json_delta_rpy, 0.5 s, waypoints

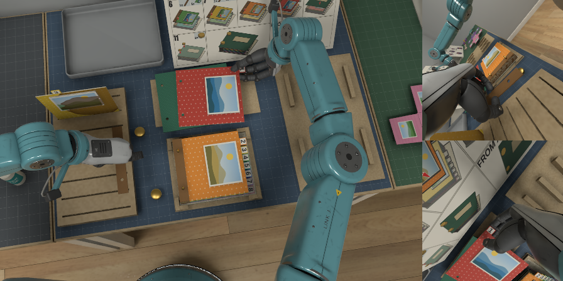R 660 -279 38, 9 85 -52, -4 -52 -85, 14, tips 15 32 124, 21 61 125, 4 61 126. L 457 21 91, 14 0 -99, -2 100 0, 9, tips 18 -30 107, 18 -62 108, 7 -45 64. Base. Camera 199 -143 979, 29 -4 -95, -14 -99 0

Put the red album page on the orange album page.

{"right": {"position": {"x": -37.2, "y": 15.5, "z": -0.6}, "rotation": {"roll": 1.6, "pitch": 0.2, "yaw": 2.2}, "thumb": {"thumb_x": 0.1, "thumb_y": 0.3, "thumb_z": 0.0}, "index": {"index_x": -0.8, "index_y": -0.1, "index_z": 0.0}, "middle": {"middle_x": 0.0, "middle_y": -0.1, "middle_z": 0.0}}, "left": {"grip": 0.00, "thumb": {"thumb_x": 0.0, "thumb_y": -3.1, "thumb_z": -2.0}, "index": {"index_x": 0.3, "index_y": 4.9, "index_z": -2.3}, "middle": {"middle_x": 0.0, "middle_y": 0.0, "middle_z": -0.1}}}
